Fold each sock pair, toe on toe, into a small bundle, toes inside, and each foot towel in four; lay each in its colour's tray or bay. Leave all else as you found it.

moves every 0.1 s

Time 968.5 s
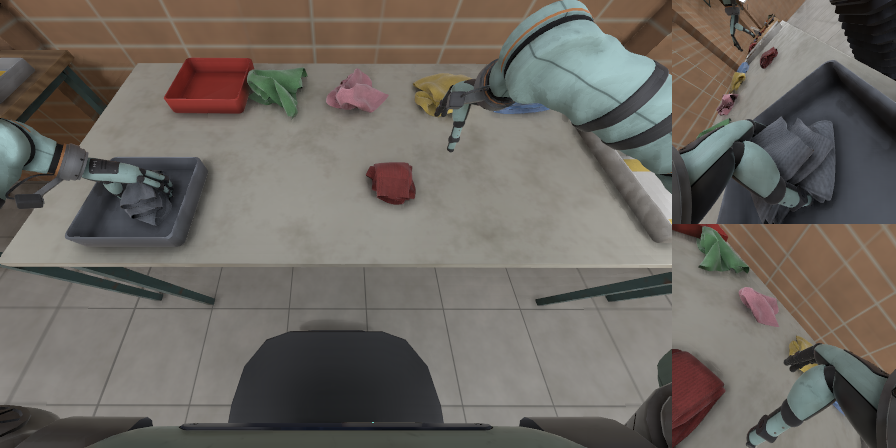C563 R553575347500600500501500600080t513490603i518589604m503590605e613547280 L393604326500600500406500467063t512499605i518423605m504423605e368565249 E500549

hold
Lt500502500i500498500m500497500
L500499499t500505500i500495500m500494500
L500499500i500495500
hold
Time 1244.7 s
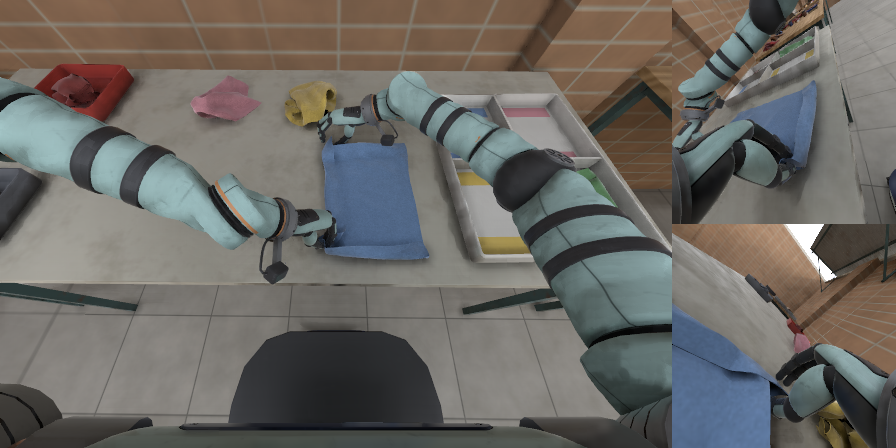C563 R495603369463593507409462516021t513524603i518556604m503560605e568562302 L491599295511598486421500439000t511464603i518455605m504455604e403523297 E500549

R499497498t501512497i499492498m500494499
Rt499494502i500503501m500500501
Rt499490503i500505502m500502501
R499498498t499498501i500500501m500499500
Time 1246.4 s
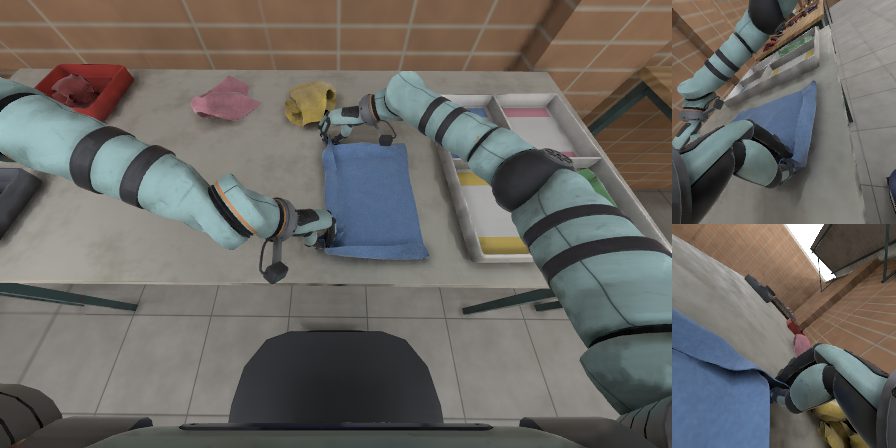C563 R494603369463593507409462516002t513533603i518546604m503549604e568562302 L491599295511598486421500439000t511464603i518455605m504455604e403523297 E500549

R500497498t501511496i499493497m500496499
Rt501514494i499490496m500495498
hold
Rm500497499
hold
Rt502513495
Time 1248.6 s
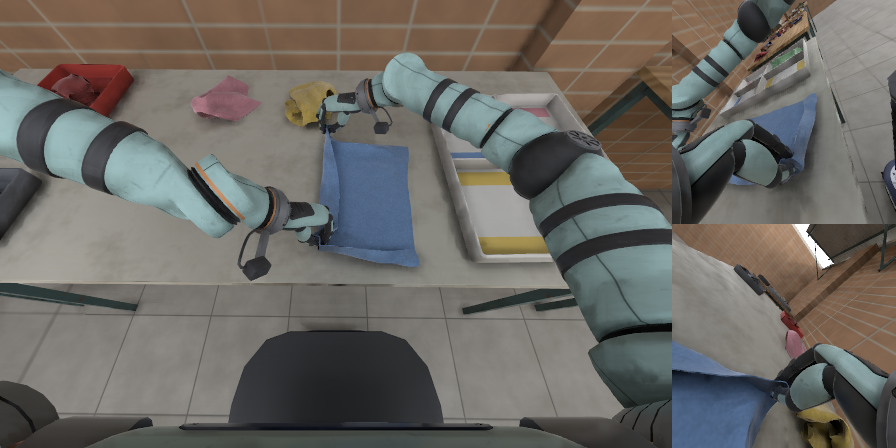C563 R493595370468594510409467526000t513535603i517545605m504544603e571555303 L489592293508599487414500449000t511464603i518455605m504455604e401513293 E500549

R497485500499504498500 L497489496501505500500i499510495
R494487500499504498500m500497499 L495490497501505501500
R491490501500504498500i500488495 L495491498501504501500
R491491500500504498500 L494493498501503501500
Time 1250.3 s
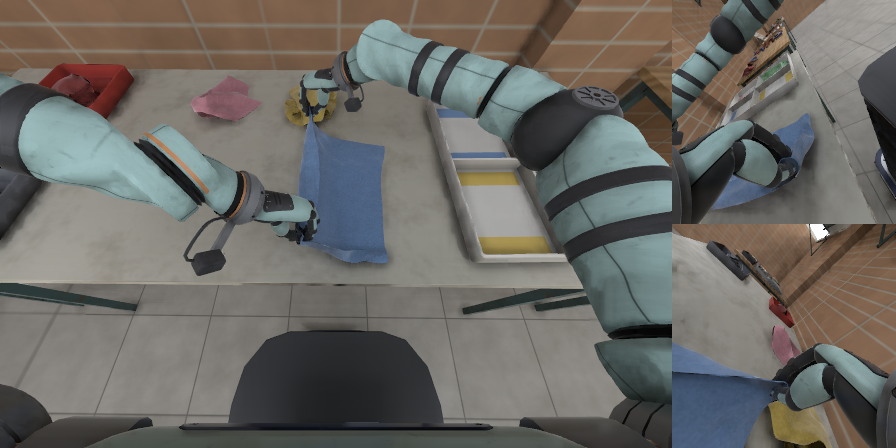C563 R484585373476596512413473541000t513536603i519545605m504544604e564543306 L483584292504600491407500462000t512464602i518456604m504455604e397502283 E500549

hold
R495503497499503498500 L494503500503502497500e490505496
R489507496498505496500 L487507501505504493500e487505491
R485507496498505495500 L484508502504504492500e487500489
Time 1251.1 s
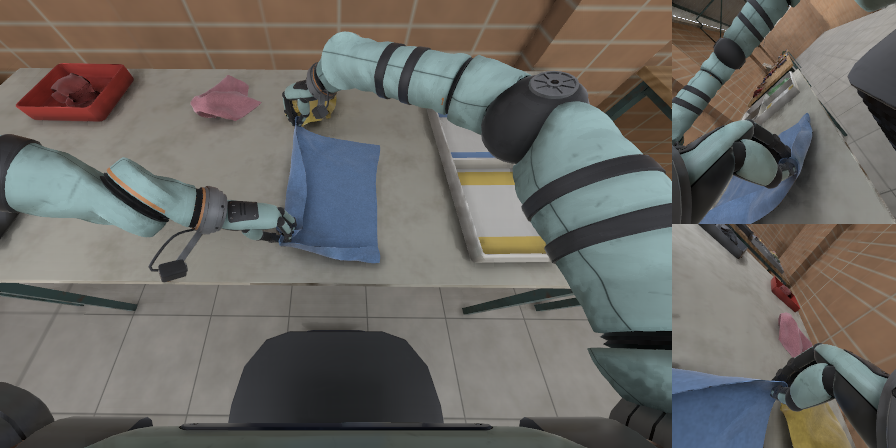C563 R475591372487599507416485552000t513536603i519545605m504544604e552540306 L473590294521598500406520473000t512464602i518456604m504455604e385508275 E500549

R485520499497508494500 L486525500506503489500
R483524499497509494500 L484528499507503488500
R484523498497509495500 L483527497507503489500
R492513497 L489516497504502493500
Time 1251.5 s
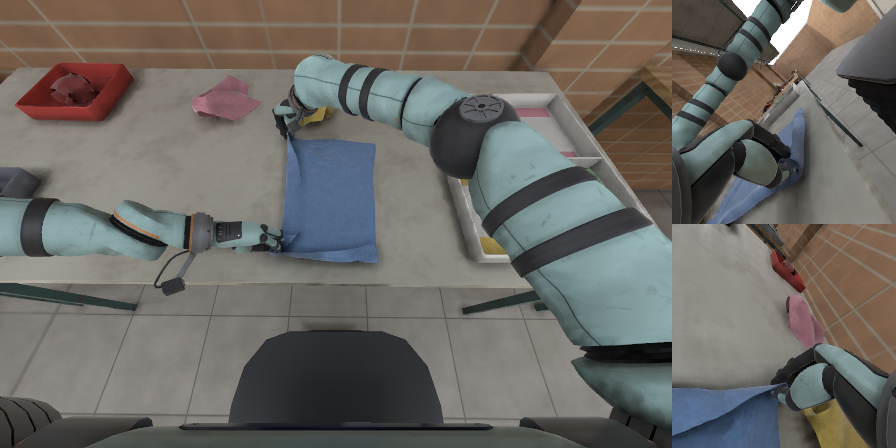C563 R468602372497600502423496564000t513536603i519545605m504544604e538544304 L466603294539592508410540481000t512464602i518456604m504455604e373529267 E500549

R499503498 L497505498
hold
hold
hold
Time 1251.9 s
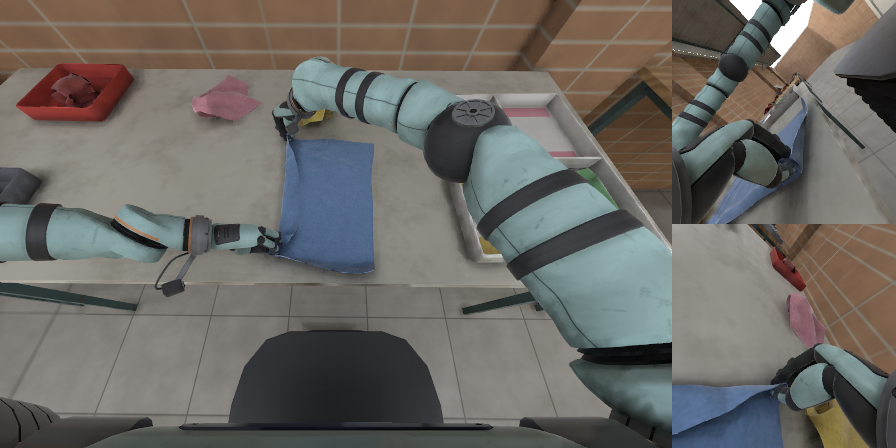C563 R468603372497600503423496564000t513536603i519545605m504544604e536545303 L466603294540591508411541481000t512464602i518456604m504455604e372531266 E500549

hold
hold
hold
hold
hold
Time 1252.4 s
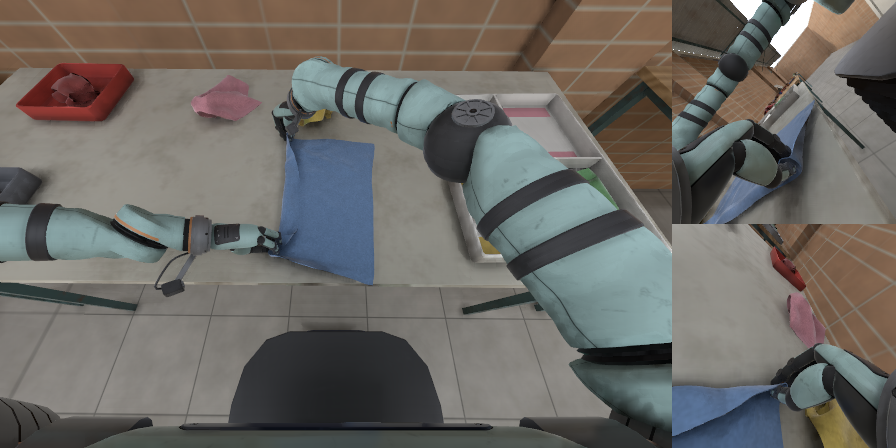C563 R468603372497600503423496564000t513536603i519545605m504544604e536545303 L466603294540591508411541481000t512464602i518456604m504455604e372531266 E500549

hold
hold
R499498497500501499500t501513495i497489496
R496499497499501499500t500506498i498495498m500500499
R496499498499500499500t500496501i499503500m500506501
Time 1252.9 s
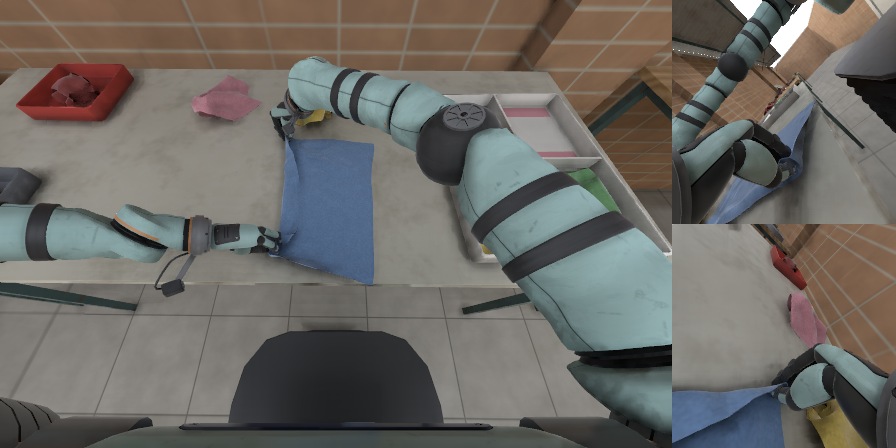C563 R466603372498600502424497565000t512535603i518546605m503545604e534545303 L466603294540591508411541481000t512464602i518456604m504455604e372531266 E500549

R496500498t500494501i500504500m500505501
R496499498499500499500t500487501i500509500m500510501
R497499496t500493501i500504500m500503501
R496499492500498499500t500492500i500507500m500506500
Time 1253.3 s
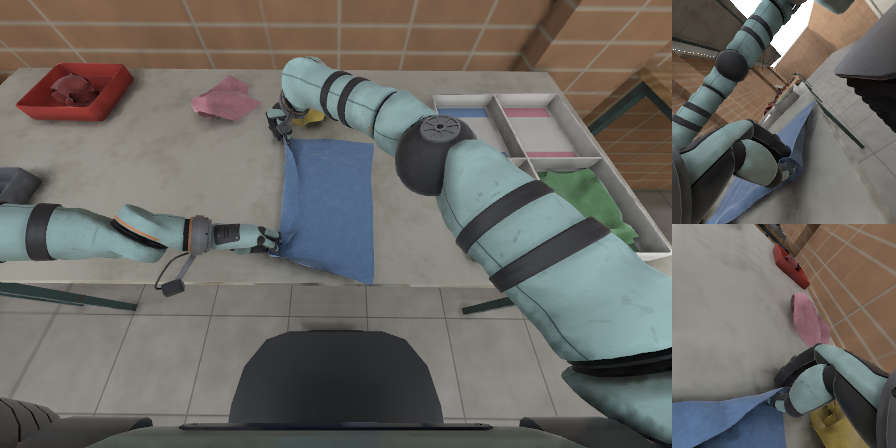C563 R464604372499600500423499564013t512526604i518552605m503553605e528547300 L466603294540591508411541481000t512464602i518456604m504455604e372531266 E500549

R495499488500496499500t500498500i500502500m500502500
R495499486500496500500t500496500i500505500m500505500
R496499486500496501500i500502500m500502500
R496498486500495500500t500496500i500504500m500504500
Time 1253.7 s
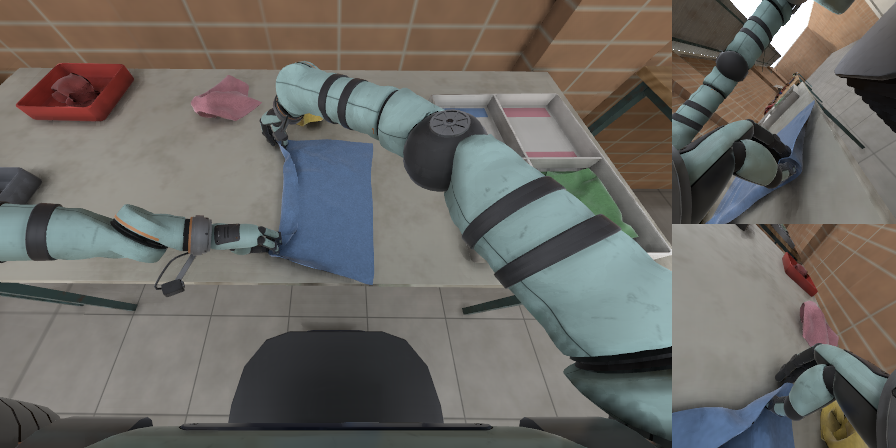C563 R461604367500600500419500559021t512522604i518557605m503557605e530547301 L466603294540591508411541481000t512464602i518456604m504455604e372531266 E500549

R495498486500495500500
R497498485500495500500e505495502
R499498484500495500500
R500497483500495501500
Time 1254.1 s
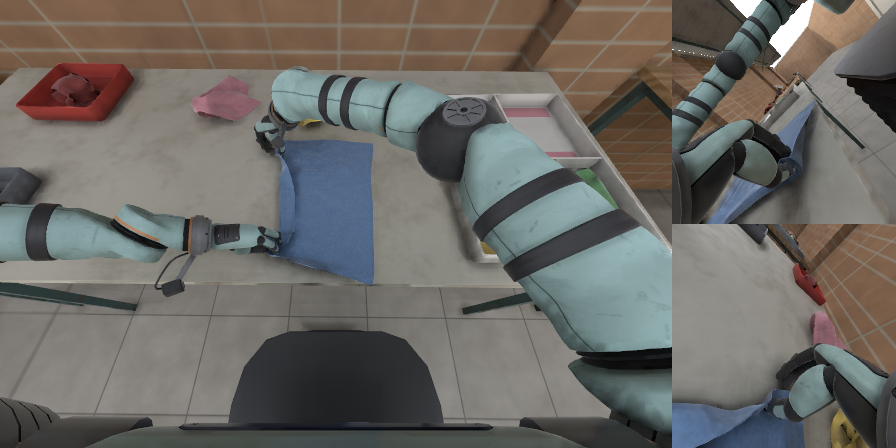C563 R459604361500600501415500552026t512520604i518559605m503559605e534544303 L466603294540591508411541481000t512464602i518456604m504455604e372531266 E500549

R500497483500494501500
R499498483500494500500
R498499482499494500500
R499498483499494500500
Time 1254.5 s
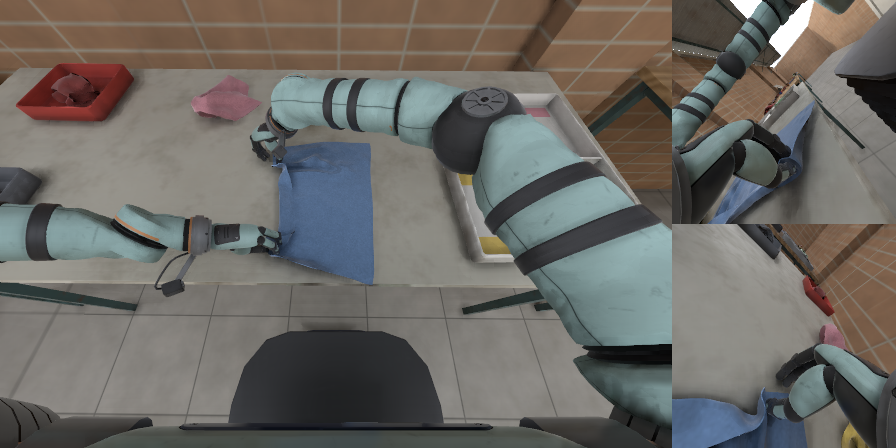C563 R458604354500600500410499544026t512520604i518559605m503559605e538542304 L466603294540591508411541481000t512464602i518456604m504455604e372531266 E500549

R499498484500494500500
R500498483500495500500
R500499483500495500500
R500499482500494500500
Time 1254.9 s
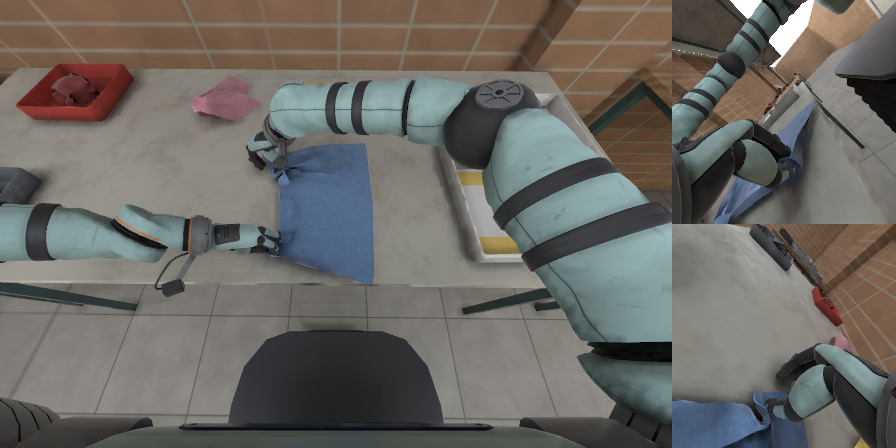C563 R457604348500600501407499538026t512520604i518559605m503559605e541541305 L466603294540591508411541481000t512464602i518456604m504455604e372531266 E500549

R500499482499494500500e504498500
R500499483499495500500
R500498483500495500500
R501498482500494500500
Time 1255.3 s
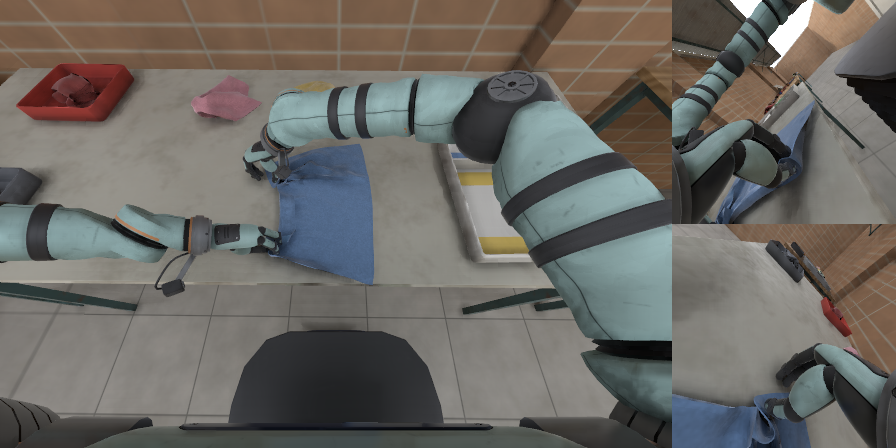C563 R457604340500600501404500528026t512520604i518559605m503559605e543539305 L466603294540591508411541481000t512464602i518456604m504455604e372531266 E500549

R501498483500494500500
R501499490
R501499496
hold
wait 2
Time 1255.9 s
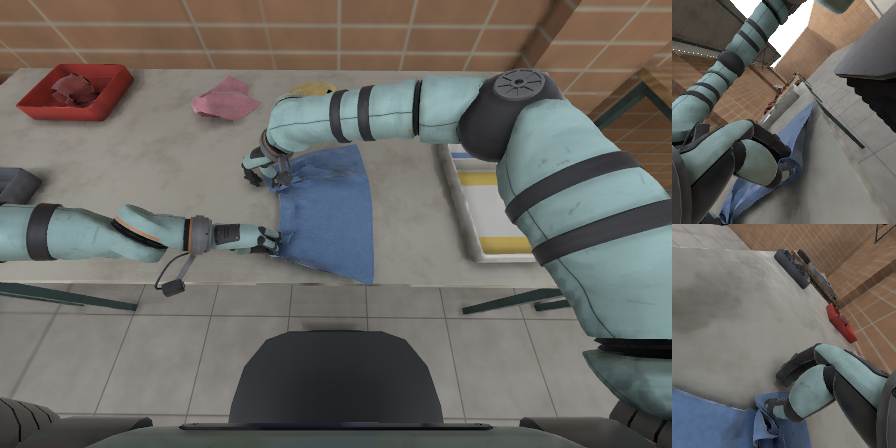C563 R457605336500600501403500524026t512520604i518559605m503559605e545538305 L466603294540591508411541481000t512464602i518456604m504455604e372531266 E500549

hold
R501499499501500504500
R502500499502500508500
R502500499502500509500
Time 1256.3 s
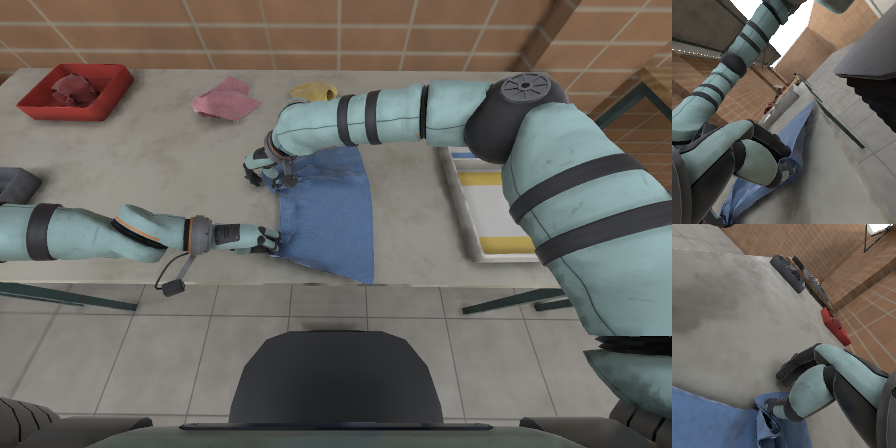C563 R457605337492600502403492524026t512520604i518559605m503559605e547540306 L466603294540591508411541481000t512464602i518456604m504455604e372531266 E500549

R502500499502500508500
R501501503501501505500
R499501508
R497501510500501501500
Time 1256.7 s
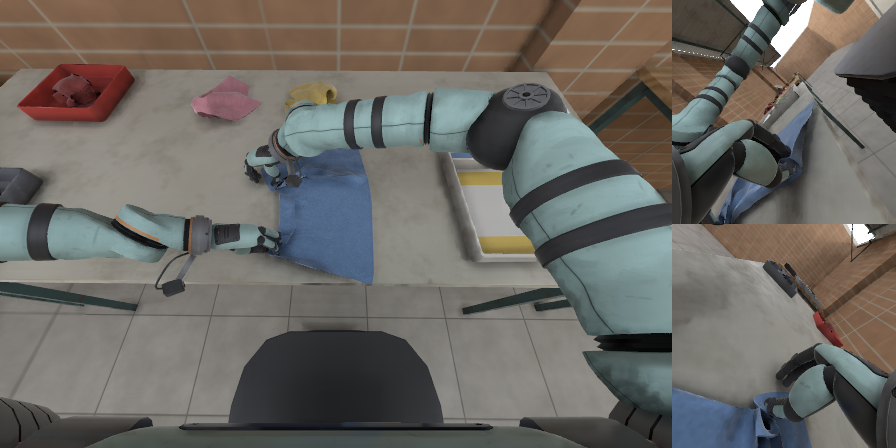C563 R456605339486599504404486525026t513521604i518559605m503559605e549542306 L466603294540591508411541481000t512464602i518456604m504455604e372531267 E500549

R498500511500502500500
R498500512501502500500 L501498499
R497500512501502501500
R498499512500502501500t499498501
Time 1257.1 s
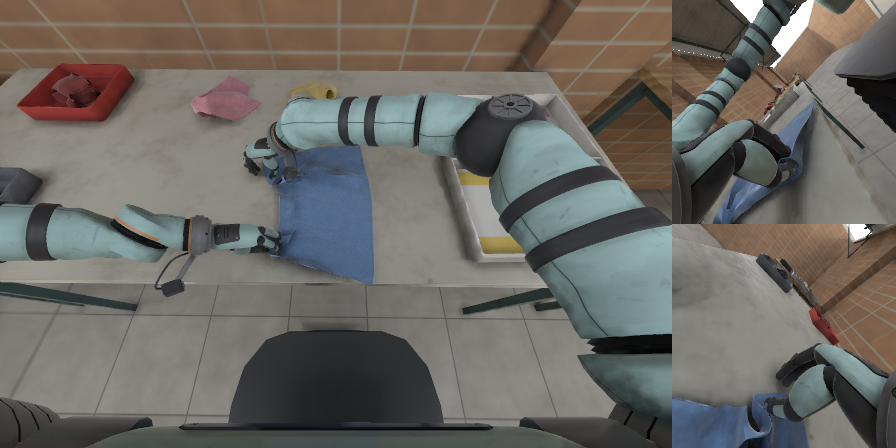C563 R454604345486599504405486528026t513521604i518559605m503559605e546545306 L466603294540591508411541481000t512464602i518456604m504455604e372531266 E500549

R499499511500502500500
R499500510501502500500
R498500510501503500500
R497501510
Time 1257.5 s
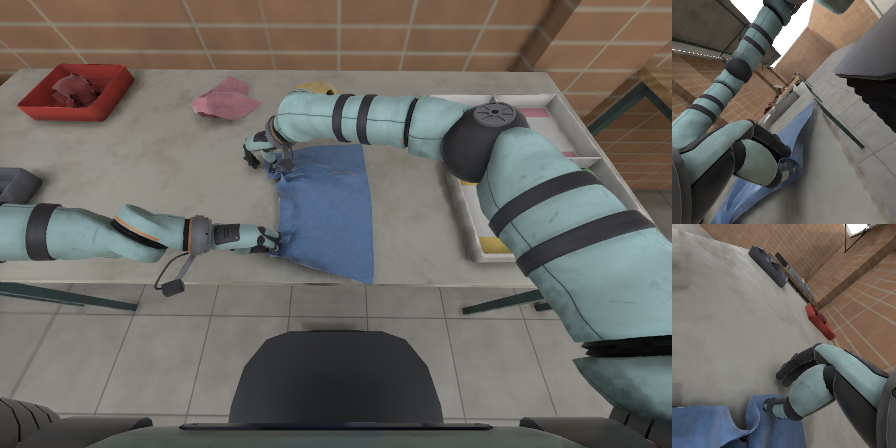C563 R453604350487599505406486531027t513520605i518559605m503559605e543547305 L466603294540591508411541481000t512464602i518456604m504455604e372531266 E500549

R497501511500502500500
R497500511501502501500
R498500510501502501500t499499500
R499500506
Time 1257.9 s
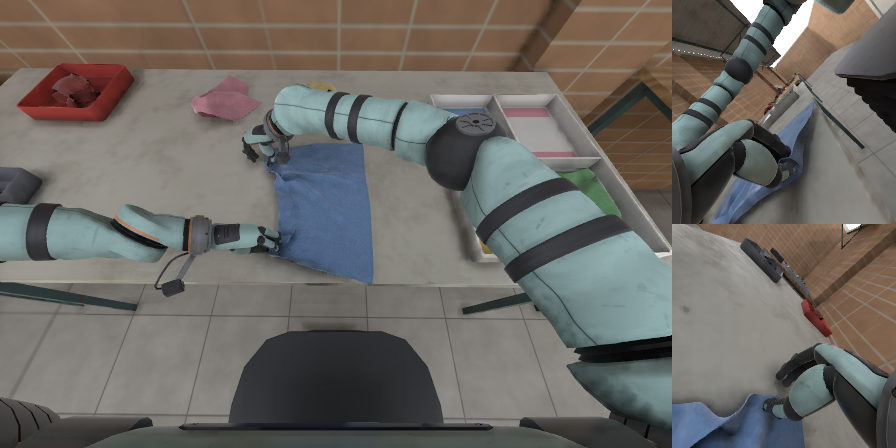C563 R452604354487599505407486534027t513520605i518559605m503559605e538549304 L466603294540591508411541481000t512464602i518456604m504455604e372531266 E500549

hold
hold
hold
L500498500t503488495i499508496m500504498
L499497500t502496499i499503499m500501500
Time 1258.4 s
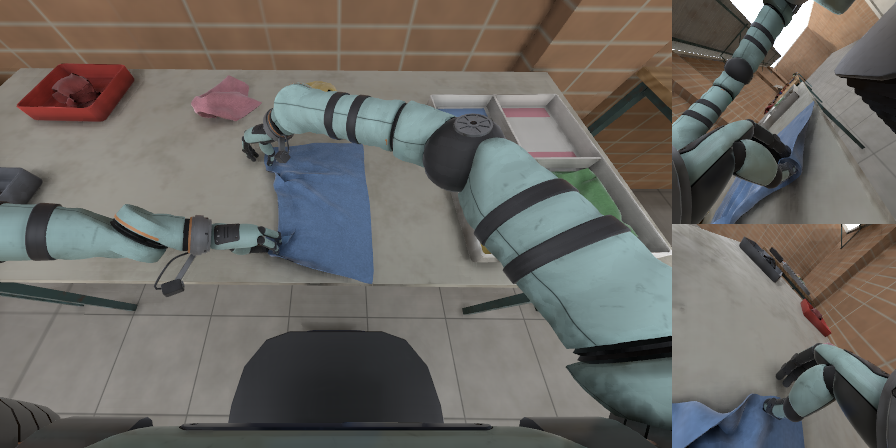C563 R452604355486599505407485534027t513519605i518559605m503559605e538550304 L466603294540591508411541481000t512464602i518456604m504455604e372531266 E500549

Rt499500499 L498496500t501509502i499491501m500492501
L497495500500500501500t501508502i499494501m500495501
L496491500499499504500t501514502i500488501m500490501
Rt499500500 L495486500498497508500t500505501i500497500m500498500
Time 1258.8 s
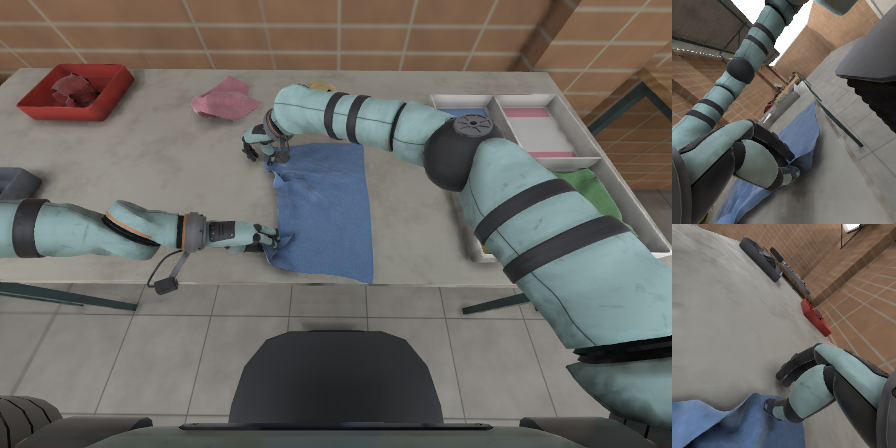C563 R452604355486599505407486534027t513520604i518559605m503559605e538550303 L464601294538592508410539480011t512472604i518448605m504448605e372526265 E500549

L495484501497496510500t500507500i500494500m500494500
L495485502497497510500t500509500i500492500m500492500
L497490501t500508500
Rt499499501 L499496500500499502500
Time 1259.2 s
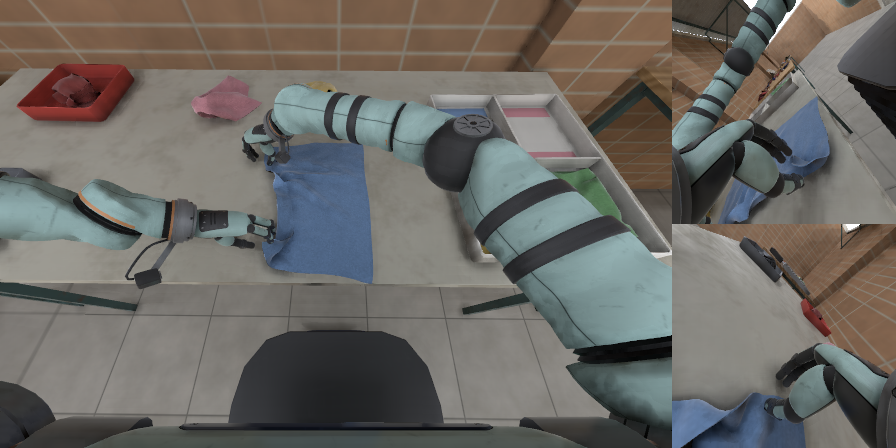C563 R452604355486599505407485534026t512520604i518559605m503559605e537550304 L461595295526596506407527475029t512481605i518440605m504440606e377513266 E500549

hold
Le501503502
Le499503501
Rt500499500
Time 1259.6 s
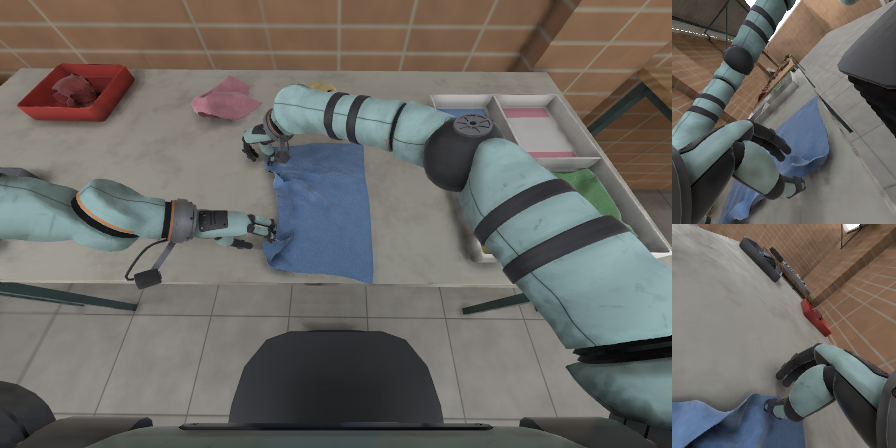C563 R452604355487599505407486534026t512520605i518559605m503559605e538550304 L461596295526596506407527475033t512483605i518438605m504438606e376513266 E500549

Le499503500
hold
Le497504499
hold
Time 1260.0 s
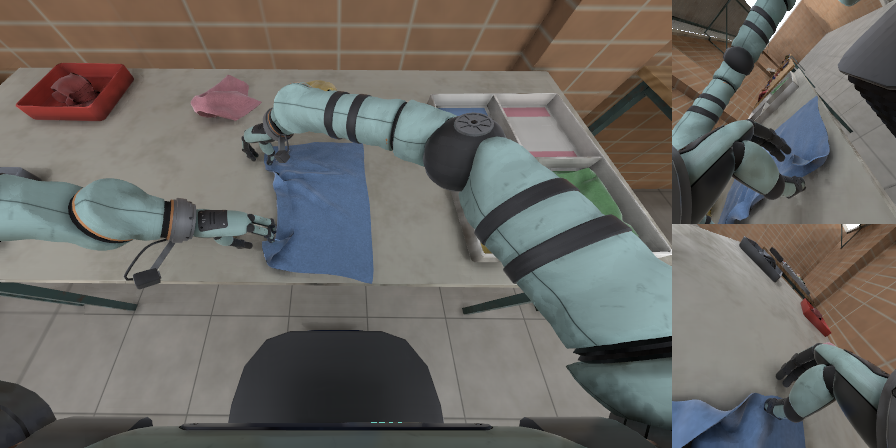C563 R452604355486599505407486534026t512520604i518559605m503559605e538549303 L461595295526596506407527475033t512483605i518438605m504438606e376514265 E500549

Rt500499500 Le498505500
Le497506499
Le498508499
Le495509497
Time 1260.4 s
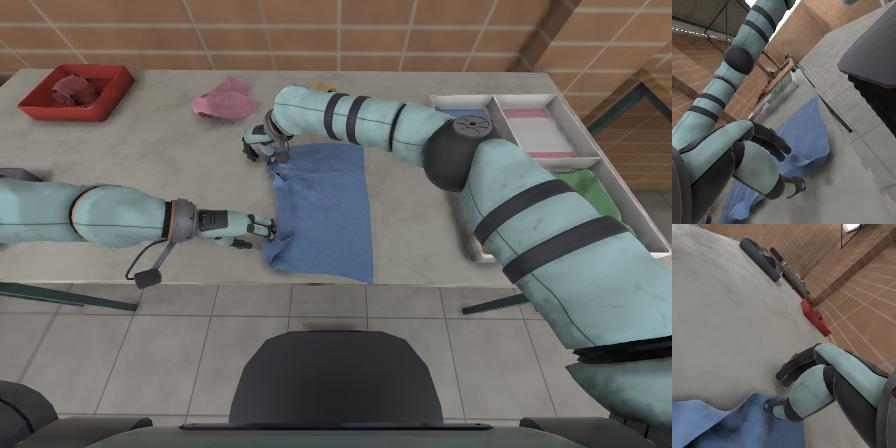C563 R452604355486599505407486534026t512520604i518559605m503559605e538550304 L461596295526596506407526475033t512483605i518438605m504438606e375516264 E500549

Rt501498501 Le493513495
Le494515496
Le494516496
Le493517495
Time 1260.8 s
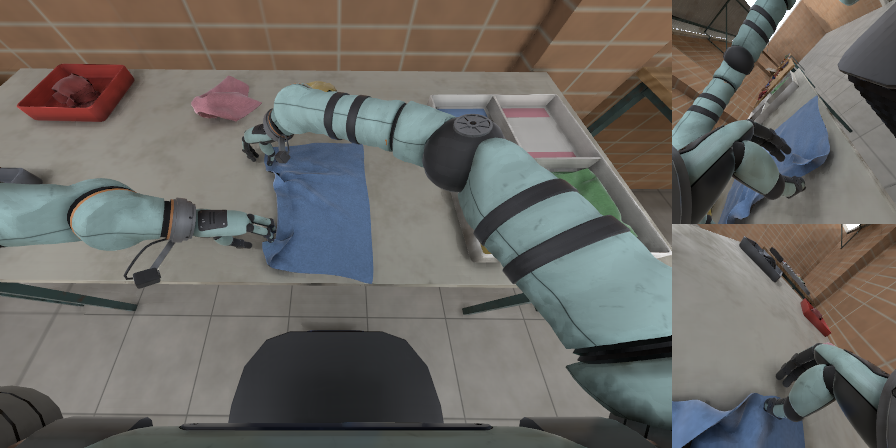C563 R452604355487599505407486534026t512520605i518559605m503559605e538550304 L461596295526596506407526475033t512483605i518438605m504438606e371522262 E500549

L501497499500500501500t500502500i500499500m500498500e494514495
L499491500499499505500e498503497
L497487500498497508500t500503500i500498500m500497500e501493498
R502500498500500500500 L497487500497497509500i500497500e503488501
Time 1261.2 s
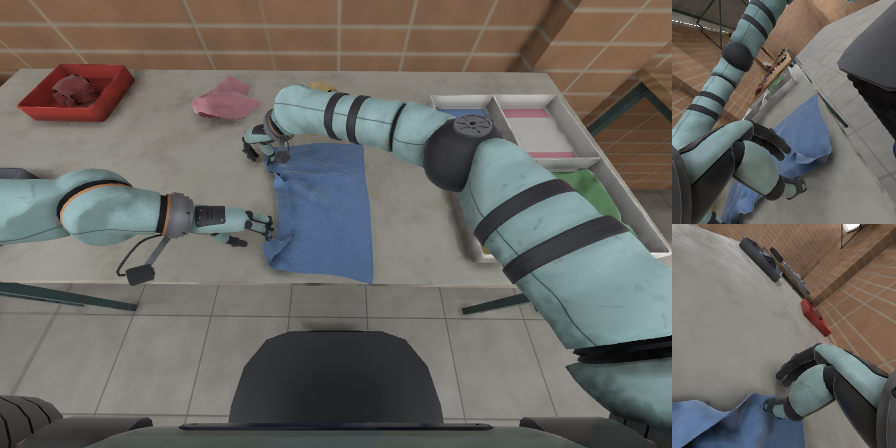C563 R452604355487599505407486534026t512520605i518559605m503559605e538550304 L459593296519598505406519472036t512485605i518437605m504436606e370523259 E500549

Rt501498500 L498487501498498508500i500498500e508478505
L499491501499498506500e508478506
L500495499e504489503
hold
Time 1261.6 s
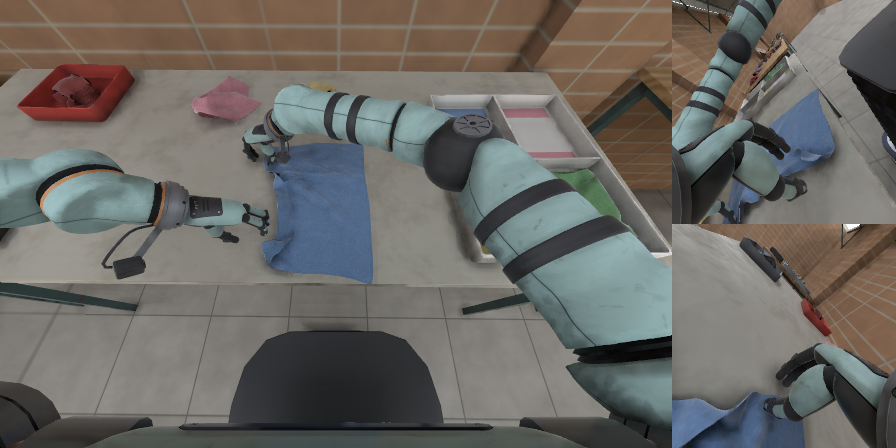C563 R452605355487599505407486534026t513520604i518559605m503559605e537550304 L458589296510599503405511469039t512486605i518435605m504435606e372516260 E500549

L501499499
hold
L501499499
hold
L502499499 B500501500
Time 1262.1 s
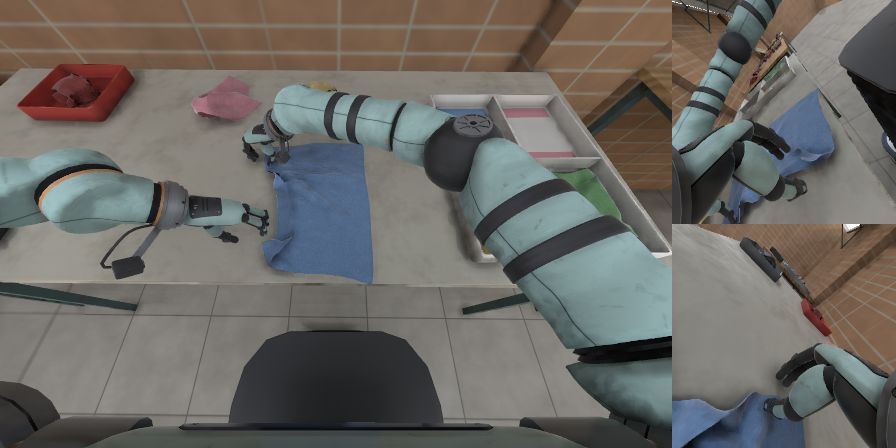C563 R452604355487599505407486534026t513520604i518559605m503559605e538550304 L458589296510599503405511469039t512486605i518435605m504435606e372516260 E500549

R503499499 L504499499 B500502500
R504499499 L504499499 B499503500
R505500499 L505499500 B499504500
R505499498t500498500 L505498499e504496507 B499504500
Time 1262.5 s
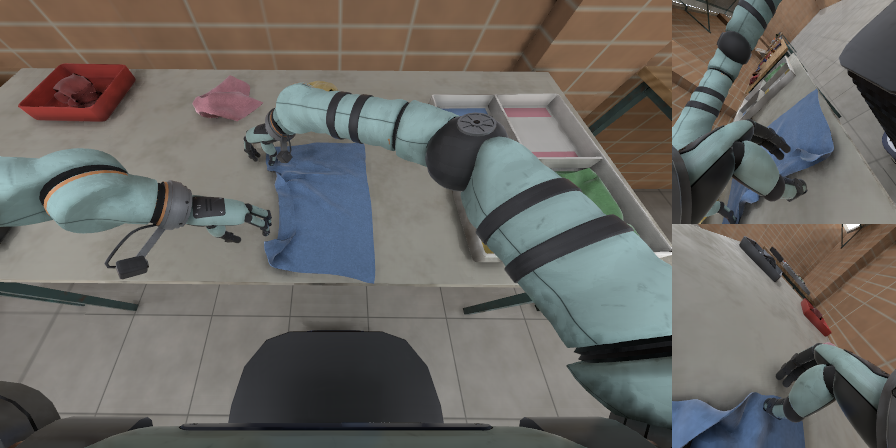C563 R453604355487599505407486534026t513520604i518559605m503559605e539549304 L459589296510599503405511469039t512486605i518435605m504435606e373516262 E500549

R505499499 L504499500e503498506 B499504500
R505500499 L504499500e501504505 B500503500
L503499499e500505503
R502499499 Le500503502 B500501500
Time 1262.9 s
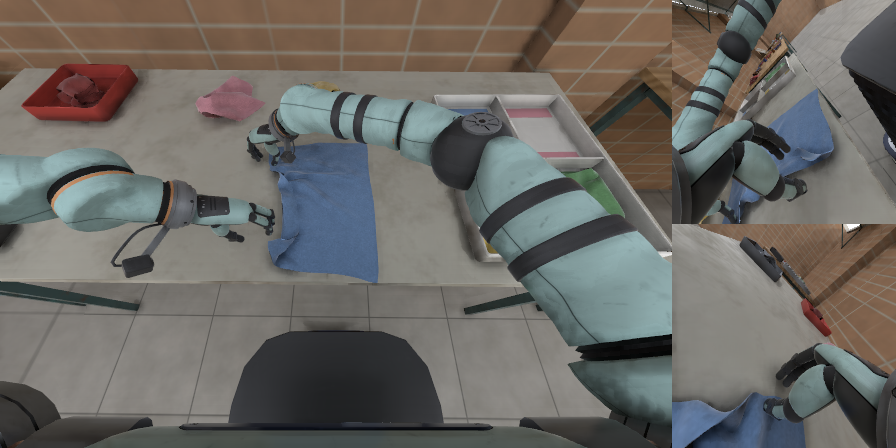C563 R454604355487599505407486534027t513519604i518559605m503559605e541549304 L460589296510599503405511469039t512486605i518435605m504435606e374516263 E500549

hold
L501498499
hold
hold
Rt500500501
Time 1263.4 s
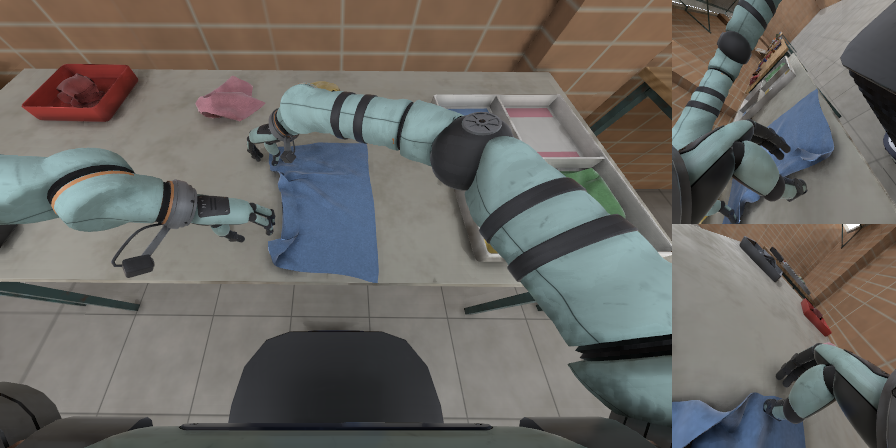C563 R454604355487599505407486534027t513519605i518559605m503559605e540549304 L460589297510599503405511469039t512486605i518435605m504435606e374517263 E500549

hold
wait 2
R501500499
R501498499 L501499499500501500500
L503501499500507497500
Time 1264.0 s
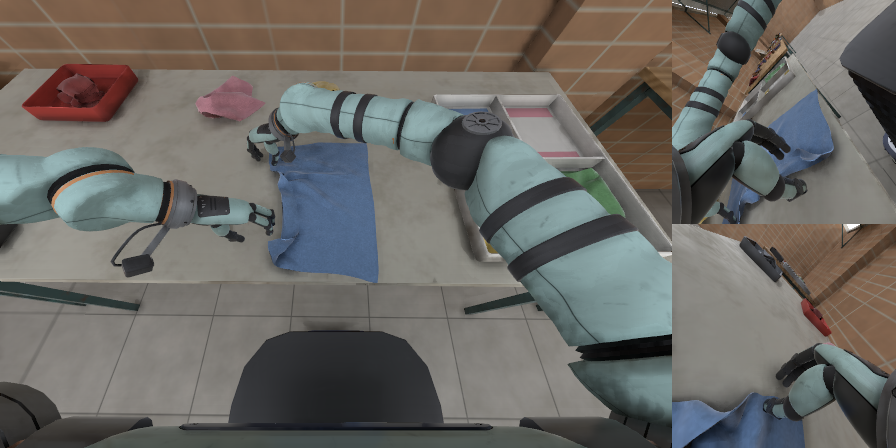C563 R454604355487599505407486534027t513519605i518559605m503559605e540549304 L460590296511599503405511471039t512486605i518435605m504435606e374517263 E500549

Rt500500499 L505502499500513495500
L506503499501515494500
Rt500501499 L506503499501515493500t501500500i500501500m500501500
L506503499501516493500
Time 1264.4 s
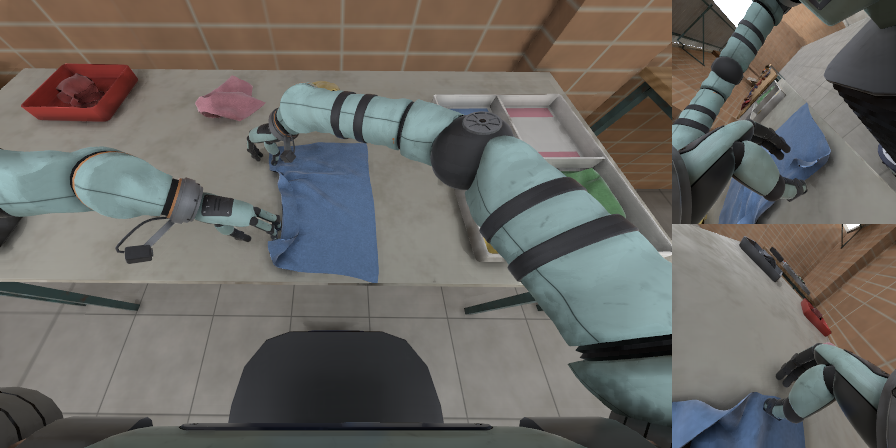C563 R454604355487599505407486534027t513520604i518559605m503559605e540549304 L463591296521598500402521494038t513486605i518435605m504435606e374521265 E500549

L507503499501516493500t500499500
L507503499500516493500
L505503499500515493500
L504505499501509495500
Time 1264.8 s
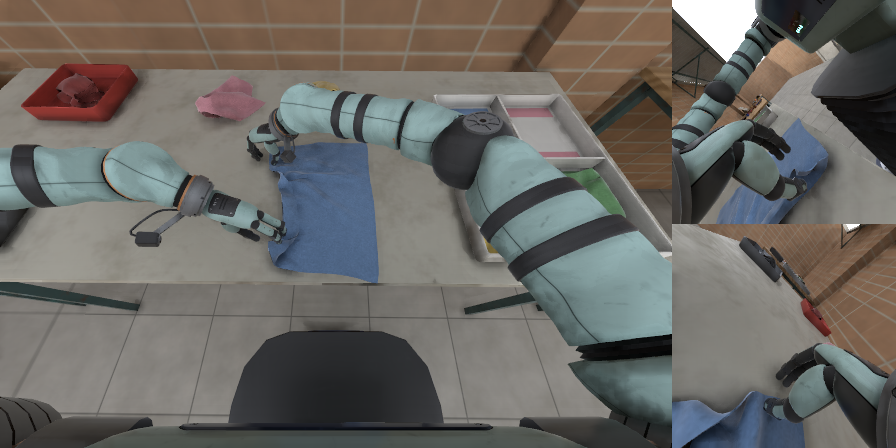C563 R454604355487599505407486534026t513520604i518559605m503559605e540549304 L465593296529595494406530514037t512485605i518436605m504436606e374528270 E500549

L504508499
L503510499
L503511499
L503510499
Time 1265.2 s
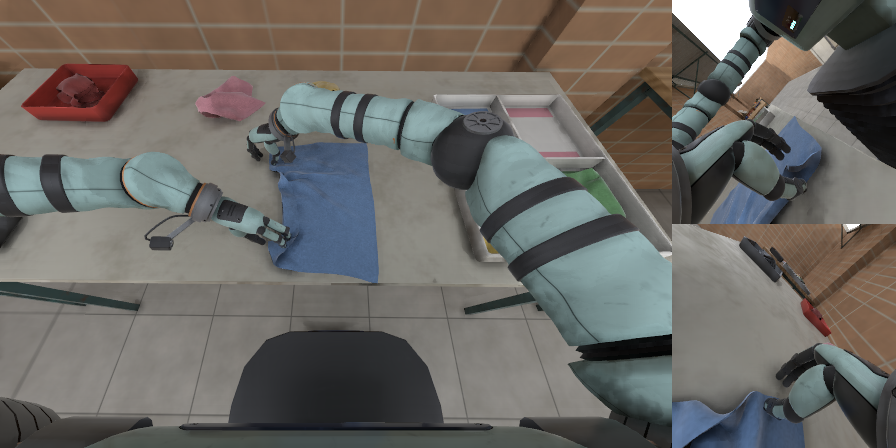C563 R454604355487599505407486534026t513520604i518559605m503559605e540549304 L467599296531595494407532516037t512485605i518436605m504436606e375532272 E500549

R501499498 L502508500
L501505500
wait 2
Lt500497500i500503500m500503500
Lt500496499m500502499
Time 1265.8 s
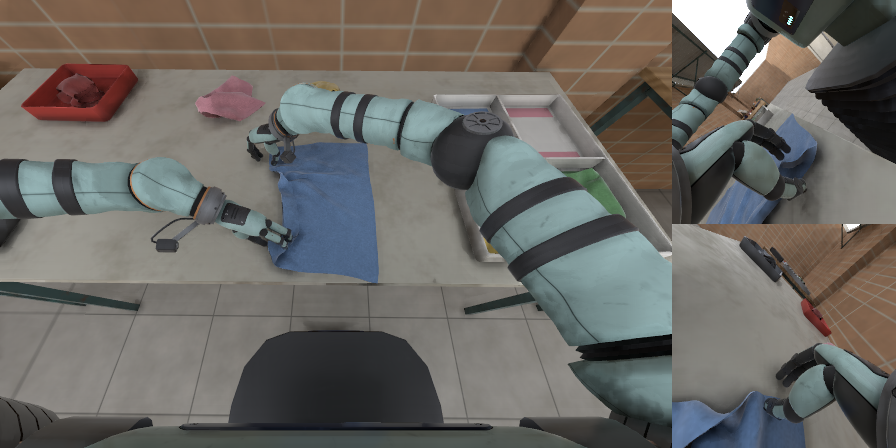C563 R454604355487599505407486534026t513520604i518559605m503559605e540549304 L467601297531595494406531516036t512485605i518436605m504436606e376533273 E500549

L502498499t501490498i500506499m500504499
Lt500498500i500502500m500501500
Lt500502500i500500501
Lt500501501i500501501m500502501
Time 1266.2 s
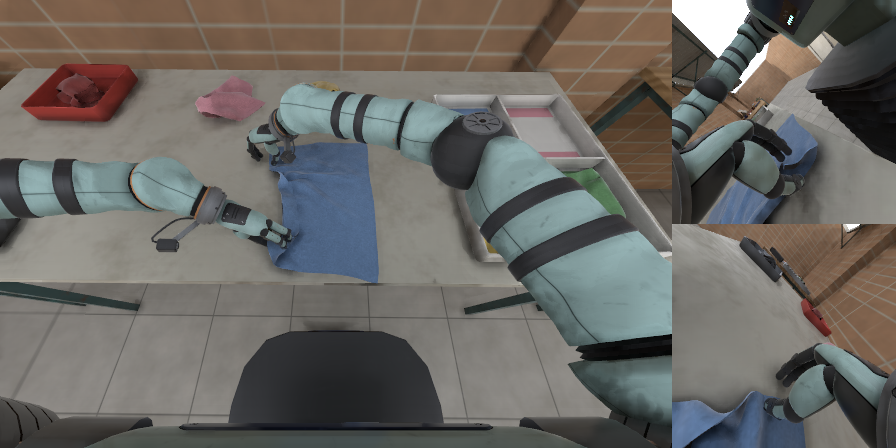C563 R454604355487599505407486534026t513520604i518559605m503559605e540549304 L467601297531595494406531516029t513481604i518439606m504439605e376533273 E500549

Rt500500501 Lt500499500i500502500m500501500
L502499499t501491499i500506498m500503499
Lt500499500i500504499
Li500499500m500502500
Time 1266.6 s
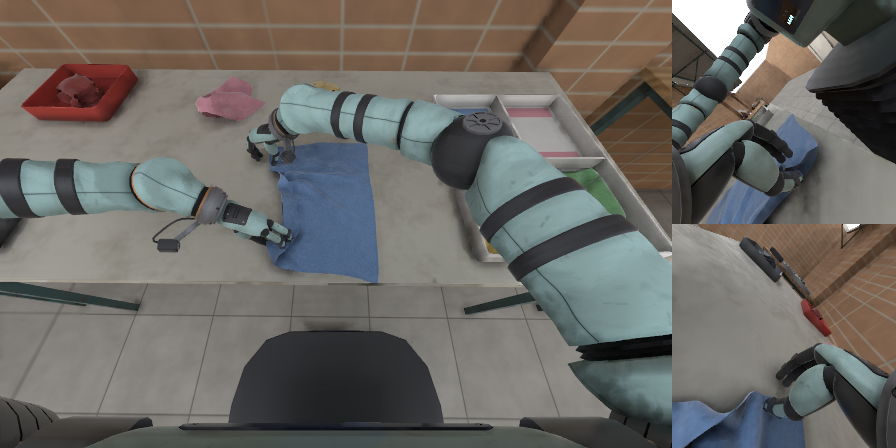C563 R454604355487599505407486534026t513520605i518559605m503559605e540549304 L467601297531595494406531516021t513476604i518444605m504441605e376533274 E500549

Rt500499500 Lt499500501i500500501m500502501
L501498498t500499500m500499500
Lt500492498i500505499m500502499
Lt500498500i500502500m500501500
Rt500499499 Lt500494499i500504499m500503500
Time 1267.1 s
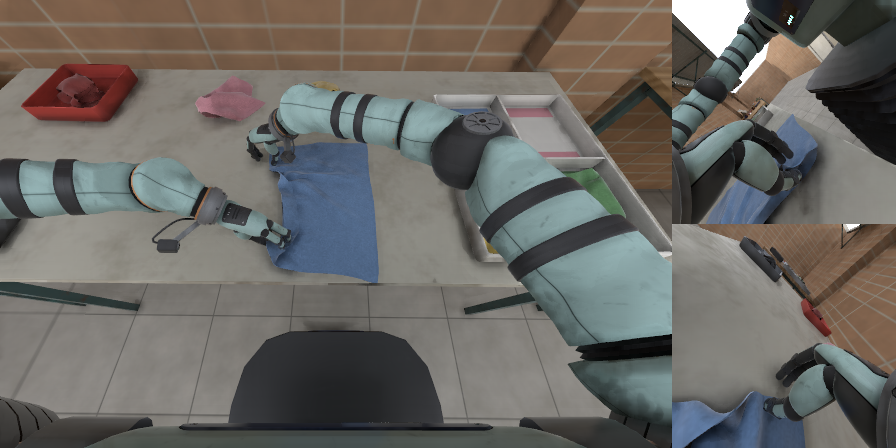C563 R454604355487599505407486534026t513520605i518559605m503559605e540549304 L467601296531595494406531516016t513474604i518446605m504443605e376533274 E500549

Lt500502501i500501501m500501501
Lt500501500m500502500
Lt500495499i500504499m500502499
Lt501486496i499509497m500505498
Rt500500501 Lt502483495i499511496m500506498
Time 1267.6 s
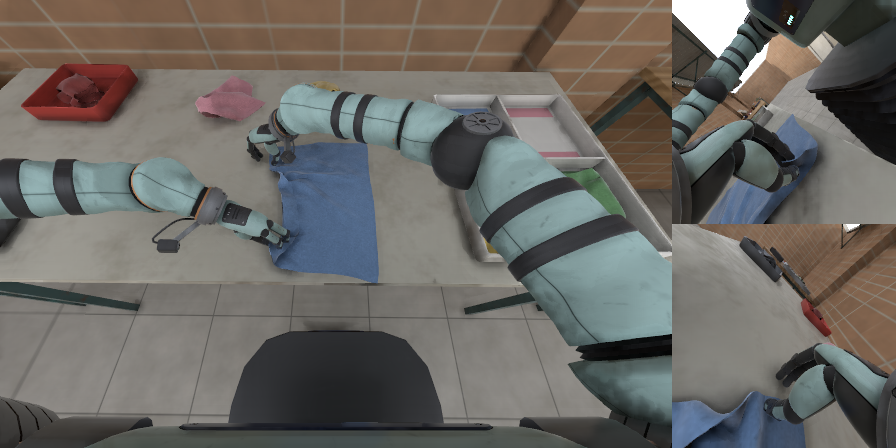C563 R454605355487599505407486534027t513519604i518559605m503559605e540549304 L467601296531595494406531516003t513466602i517453604m504448604e376533274 E500549

hold
L502499499t501490496i500507497m500504499
Li500508497
Lt501489495
L501499500i500509497m500503500
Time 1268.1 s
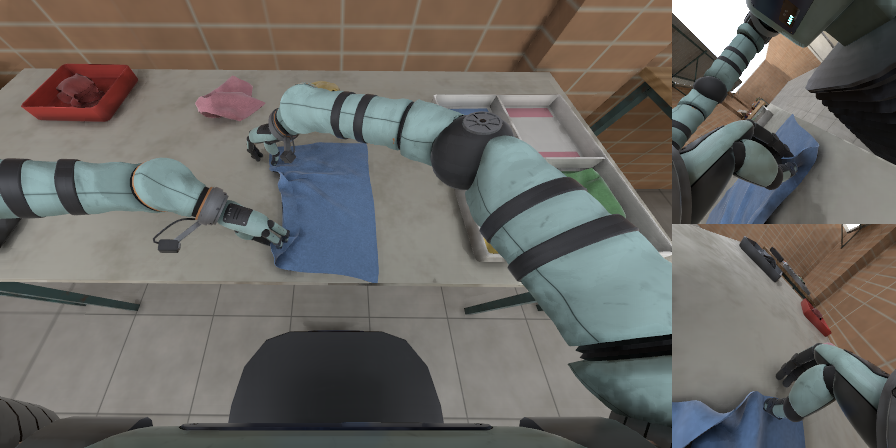C563 R454604355487599505407486534026t513520605i518559605m503559605e540549304 L467601296531595494406531516000t514464602i517453604m504451603e376533274 E500549

hold
Lm500503499
Lt501488495i499510496
hold
L501498499m500503499
hold
L502498499
hold
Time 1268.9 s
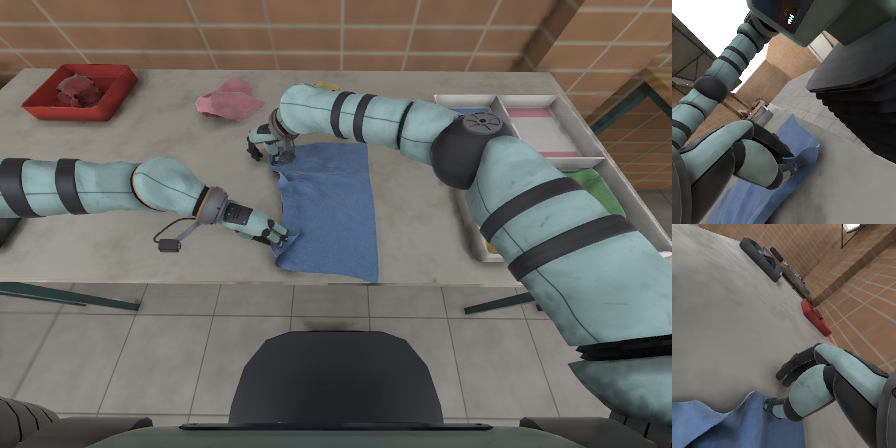C563 R454604355487599505407486534026t513520605i518559605m503559605e540549304 L468601297531595494406531516000t513464602i517453604m503452604e376533274 E500549

L501498499
hold
Rt500500499
hold
R502499500 L500496498
R502499501500501500500 L499492496
